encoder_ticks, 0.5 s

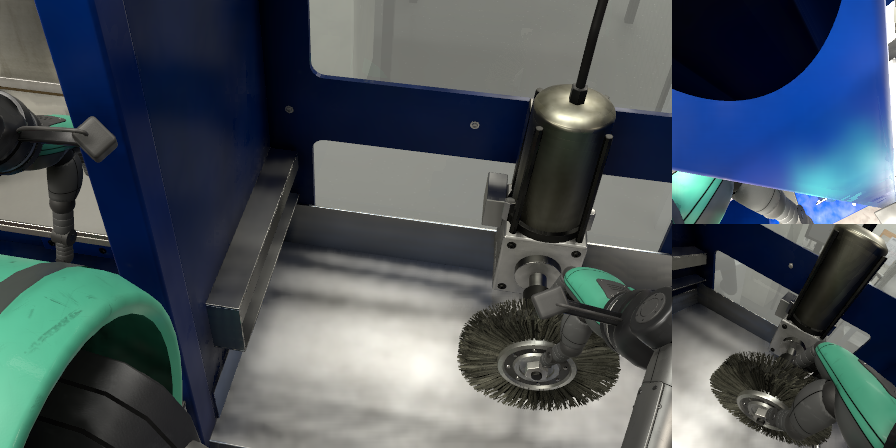R joints 0 46 25 88 77 -62 -24, 476 -492 191, 7 26 -96, 99 7 9, 26, tips 15 22 125, 20 63 127, 4 62 126, -13 61 122, -28 57 109. L joints 33 -5 -42 124 -15 -115 34, 431 -16 335, 0 0 -100, -100 0 0, 96, tips 15 12 123, 21 -106 124, 4 -106 125, -13 -107 122, -28 -104 102. Torso joints 190. Camera -49 -363 850, 70 14 -70, 20 -98 0
2045,2575,2327,3053,2919,1348,1775,26,15,22,125,20,63,127,4,62,126,-13,61,122,-28,57,109,2421,1997,1569,3463,1879,738,2434,96,15,12,123,21,-106,124,4,-106,125,-13,-107,122,-28,-104,102,190

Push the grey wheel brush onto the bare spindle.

2046,2578,2324,3052,2919,1341,1779,37,15,16,124,20,71,125,4,70,126,-13,69,122,-28,65,109,2422,1997,1571,3464,1879,738,2434,96,15,12,123,21,-106,124,4,-106,125,-13,-107,122,-28,-104,102,190
